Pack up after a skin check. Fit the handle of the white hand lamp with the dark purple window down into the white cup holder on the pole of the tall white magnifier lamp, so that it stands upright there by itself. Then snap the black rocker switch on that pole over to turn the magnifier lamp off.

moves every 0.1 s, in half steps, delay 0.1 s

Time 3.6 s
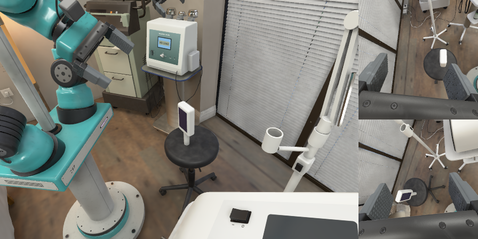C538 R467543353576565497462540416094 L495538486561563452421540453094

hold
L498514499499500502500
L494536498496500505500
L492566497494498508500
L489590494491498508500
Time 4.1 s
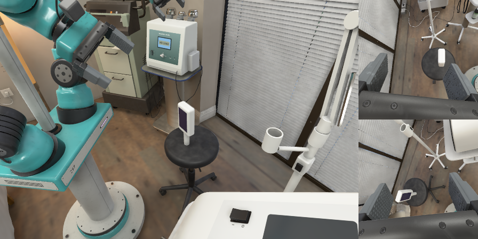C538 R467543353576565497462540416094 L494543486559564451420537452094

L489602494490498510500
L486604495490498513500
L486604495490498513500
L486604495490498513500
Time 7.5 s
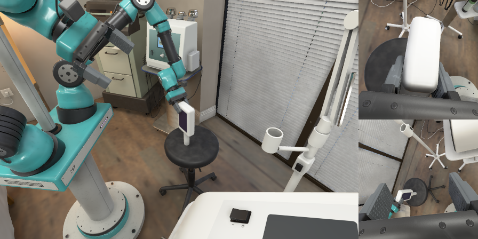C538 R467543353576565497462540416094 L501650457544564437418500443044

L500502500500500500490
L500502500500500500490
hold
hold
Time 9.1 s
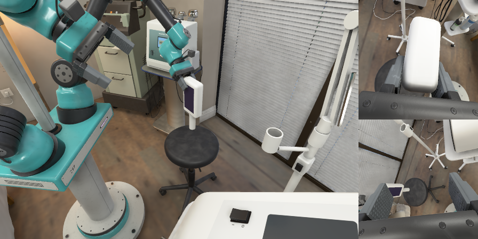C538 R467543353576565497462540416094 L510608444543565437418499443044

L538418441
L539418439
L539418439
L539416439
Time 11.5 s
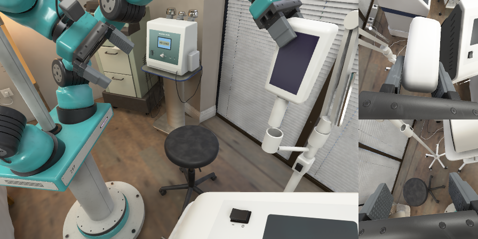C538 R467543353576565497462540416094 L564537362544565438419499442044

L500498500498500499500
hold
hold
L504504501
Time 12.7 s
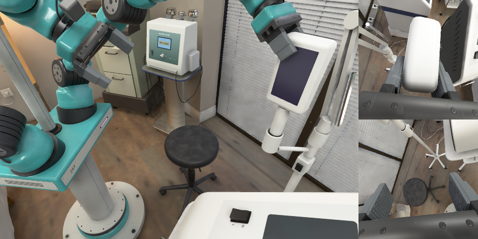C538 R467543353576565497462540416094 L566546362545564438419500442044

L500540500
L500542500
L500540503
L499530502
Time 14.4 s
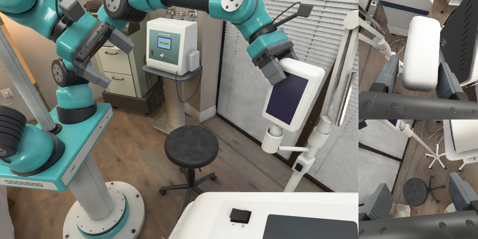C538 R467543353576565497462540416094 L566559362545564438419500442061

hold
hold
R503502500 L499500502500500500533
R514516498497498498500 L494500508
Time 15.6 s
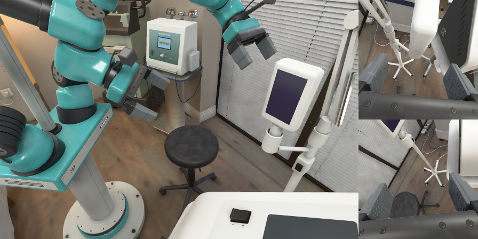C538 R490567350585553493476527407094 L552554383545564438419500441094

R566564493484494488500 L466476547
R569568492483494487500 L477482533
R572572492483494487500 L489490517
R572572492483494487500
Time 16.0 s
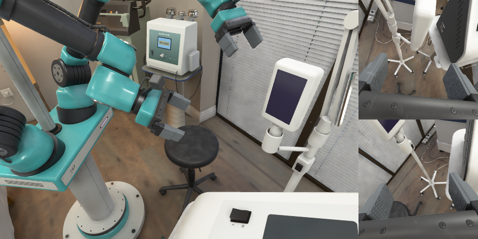C538 R503580348589545492482518403094 L546550390545564438419500441094

R572574492481494485500
R570574491482492484500
R568572489484492485500
R571574489483494487500
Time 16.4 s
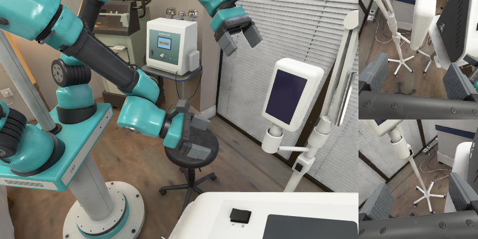C538 R521598346594534493490506401094 L546550390545564438419500442094

R572572492481494485500
R570574491481492485500
R570572491483492487500
R571570489483492487500
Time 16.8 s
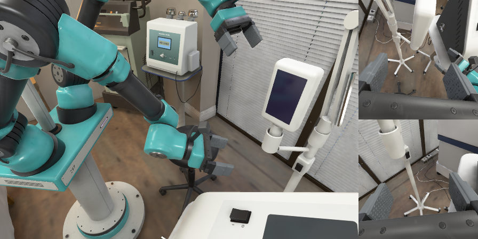C538 R534612344597525494495494400094 L546550390545564438419500442094

R574568489484494485500
R576564490487494487500
R583560490487494490500
R586552490487496490500
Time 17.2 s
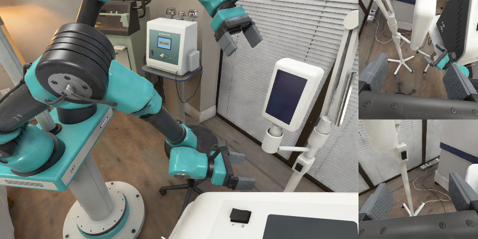C538 R551626342599516497500483401094 L546550390545564438419500442094

R588548489489496492500
R593542490490498493500
R596534490494498495500
R593526490495498496500
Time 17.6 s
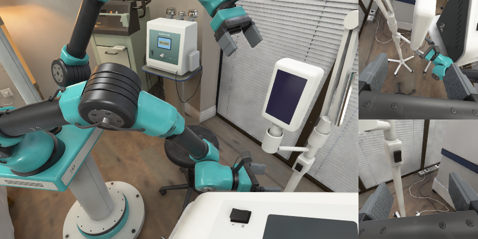C538 R571636341599510499502476403094 L546550390545564438419500442094

R581518489
R566510493
R546504495
R532502497
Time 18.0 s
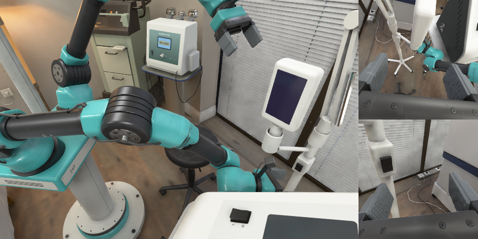C538 R587640339600509500502474403094 L546550390545564438419500442094

hold
hold
R500498500
R504498501
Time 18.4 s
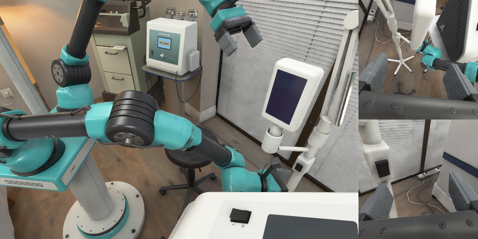C538 R590640339600509500502474403094 L546550390545564438419500442094

R507496500
R508494499
R508492499
R510492500500500497500
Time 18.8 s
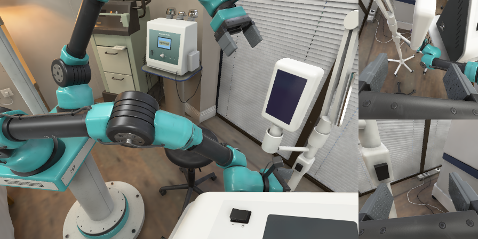C538 R592639339600509500502474403094 L546550390545564438419500442094

R510492500
R510494500500500500500
R508492499
R508494499
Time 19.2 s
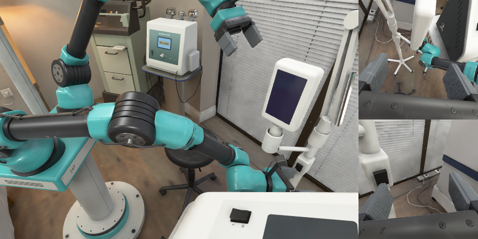C538 R594638339600508500502474403094 L546550390545564438419500442094

R510494500
R510494500
R508492499
R507494500
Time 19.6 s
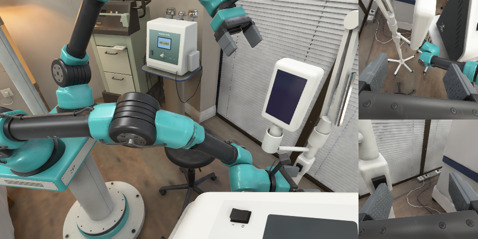C538 R596636339600508500502474403094 L546550390545564438419500442094

R508496503
R508498503
R506500502
R508500503
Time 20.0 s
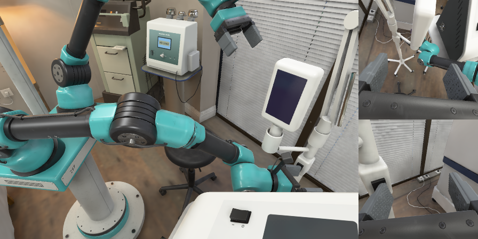C538 R597636339600509500502474403094 L546550390545564438419500442094

R508500503
R500500500500500500500
R498500499500502500500
hold
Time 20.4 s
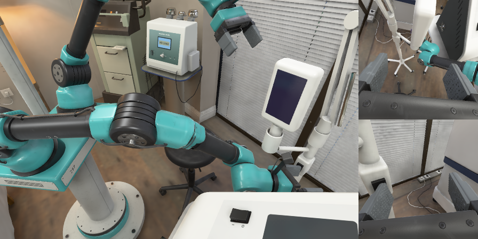C538 R597636339600509501503474403094 L546550390545564438419500442094

hold
R502500501
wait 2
R494500498
R482500497
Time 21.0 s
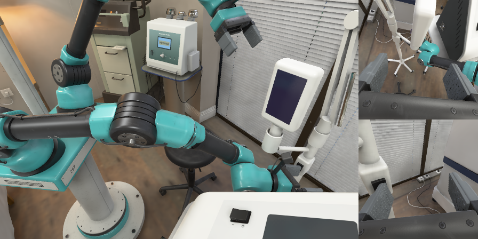C538 R597636339600509500502474403094 L546550390544564438419500442094

R464500495
R445498493
R427496497
R415496503
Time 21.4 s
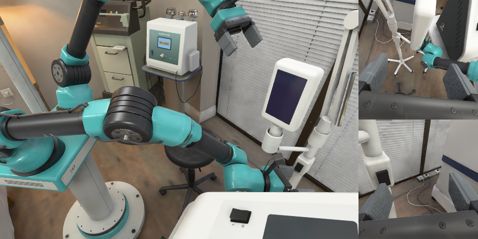C538 R589635338600509500502474403094 L546550390544564438419500442094

R408496505
R408498505
R416498504
R432498503
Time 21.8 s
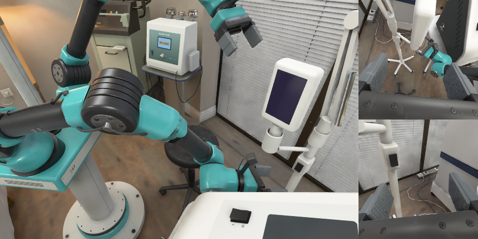C538 R567635339600509499502474403094 L546550390544564438419500442094

R460498502
hold
hold
R500500500
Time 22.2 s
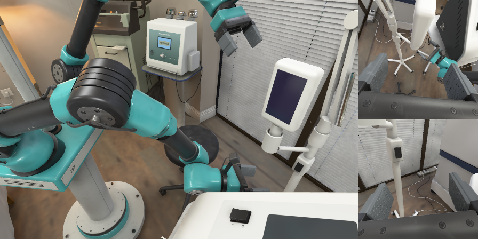C538 R560635339600509500502474403094 L546550390544564438419500442094

hold
hold
hold
hold
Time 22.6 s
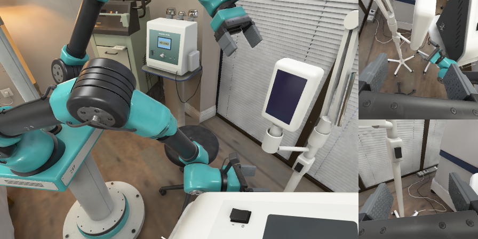C538 R560635339600509500502474403094 L546550390545564438419500442094

hold
hold
hold
hold
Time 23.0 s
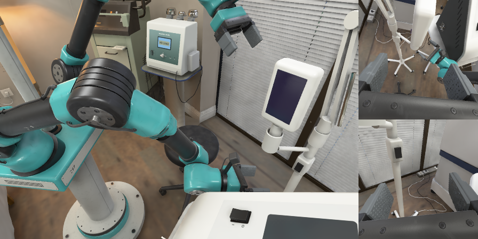C538 R560635339600509500502474403094 L546550390545564438419500442094

done
